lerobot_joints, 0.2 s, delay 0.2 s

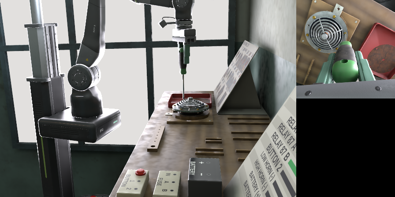R joints -8 23 78 0 79 144, 527 -1 220, 0 0 -100, -69 72 0, 31. Torso joints 424. Base. Camera 893 -1253 378, -38 90 -23, 93 38 -4
{"j1.pos": -7.8, "j2.pos": 22.5, "j3.pos": 78.3, "j4.pos": 0.1, "j5.pos": 79.4, "j6.pos": 144.2, "grip.pos": 29, "t1.pos": 423.8, "forward.pos": 0.0, "left.pos": 0.0, "turn_left.pos": 0.0}

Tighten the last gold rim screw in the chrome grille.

{"j1.pos": -7.7, "j2.pos": 22.6, "j3.pos": 78.7, "j4.pos": -0.3, "j5.pos": 78.4, "j6.pos": 166.5, "grip.pos": 20, "t1.pos": 423.6, "forward.pos": 0.0, "left.pos": -0.1, "turn_left.pos": 0.0}
